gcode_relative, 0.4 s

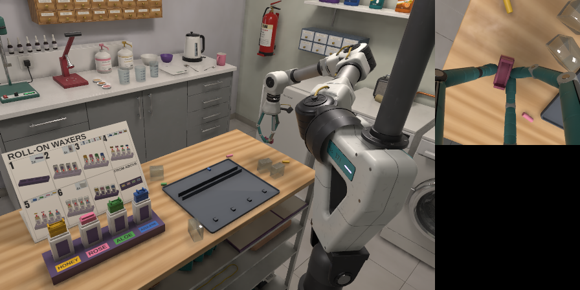R -31 -758 103, 0 0 -100, 81 58 0, 13, tips 0 -22 200, 9 5 197, -2 7 199. Base. Camera 395 517 811, -13 -86 -49, -99 11 6

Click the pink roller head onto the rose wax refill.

G91 G1 X62.9 Y50.2 Z27.4 A0.1 B0.3 C10.2 S0.0
M100 (index) 0.7 -0.9 0.0
